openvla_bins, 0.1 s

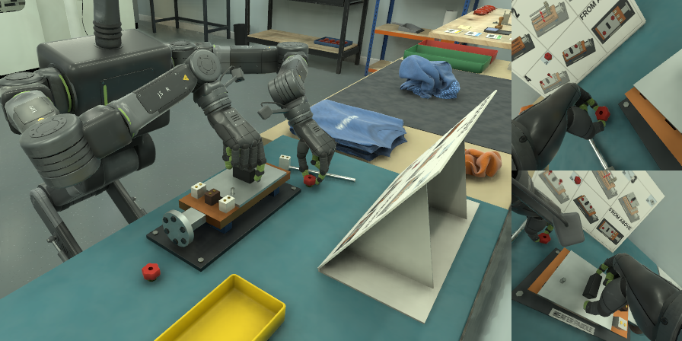R -27 -2 866, -3 86 50, 79 33 -51, 41, tips 15 8 124, 15 86 126, 6 44 74, -10 40 66, -22 39 59. L 137 16 983, -2 87 50, -75 -34 56, 9, tips 15 -30 124, 16 -63 125, 7 -45 62, -10 -43 56, -22 -42 51. Base. Camera 1375, 2 -86 -50

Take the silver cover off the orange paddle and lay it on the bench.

128 128 128 128 128 128 109 128 130 128 128 128 128 128 128 128 128 128 128 128 128 128 128 128 128 128 128 128 1 128 128 128 128 128 128 128 128 128 128 128 128 128 128 128 128 128 128
